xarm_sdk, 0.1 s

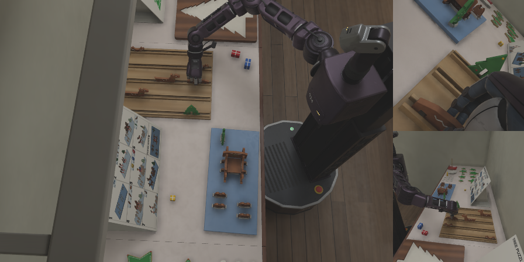R 449 -343 41, 0 1 -100, 32 95 1, 9, tips 13 29 105, 20 50 106, 5 50 105, -8 33 56, -18 32 50. Base. Camera 705 425 1485, -12 -35 -93, -95 30 0
arm.set_servo_cartesian([448.8, -343.2, 41.1, 179.4, 0.1, 161.3])
arm.set_gripper_position(95)
arm.move_thumb(13.1, 28.5, 104.5)
arm.move_index(20.1, 49.8, 105.5)
arm.move_middle(4.9, 50.3, 105.4)
arm.move_ring(-8.3, 33.5, 55.6)
arm.move_little(-18.1, 32.3, 49.6)
base.move(0.0, 0.0, 0.0)

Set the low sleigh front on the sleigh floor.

arm.set_servo_cartesian([448.9, -343.2, 41.1, 179.4, 0.1, 161.3])
arm.set_gripper_position(34)
arm.move_thumb(12.6, 32.7, 103.5)
arm.move_index(19.5, 46.6, 105.0)
arm.move_middle(4.9, 47.5, 104.9)
arm.move_ring(-8.4, 33.6, 55.2)
arm.move_little(-18.1, 33.3, 49.6)
base.move(0.1, 0.0, 0.0)
